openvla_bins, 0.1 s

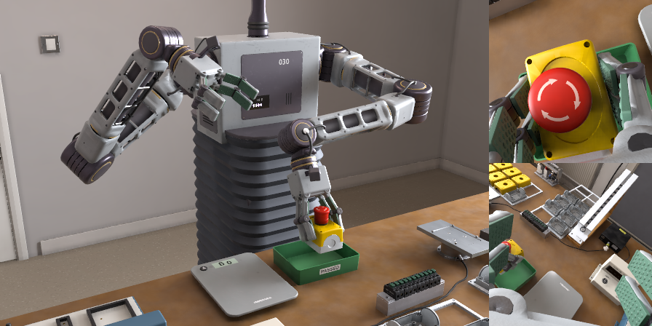R -15 -117 1081, 72 63 -29, -54 25 -80, 112. L 180 158 1226, 24 96 -16, -90 15 -41, 64. Camera 640, -1 -95 -32

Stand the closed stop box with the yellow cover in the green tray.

128 128 128 128 128 128 255 126 128 129 128 128 129 120
